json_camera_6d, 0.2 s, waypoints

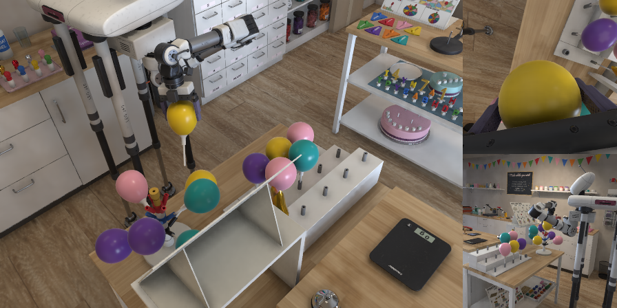R -166 -128 1355, 16 83 53, 95 2 -31, 105. Base. Camera 2004, -5 -71 -70
{"arm": {"position": [-0.166, -0.128, 1.355], "rotation": [0.273, -0.556, 0.785, 0.949, 0.024, -0.313], "gripper": 0.105}, "base": [0.000, 0.000, 0.000]}

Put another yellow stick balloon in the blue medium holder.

{"arm": {"position": [-0.206, -0.084, 1.347], "rotation": [0.153, -0.474, 0.867, 0.985, -0.002, -0.174], "gripper": 0.100}, "base": [0.000, 0.000, 0.000]}
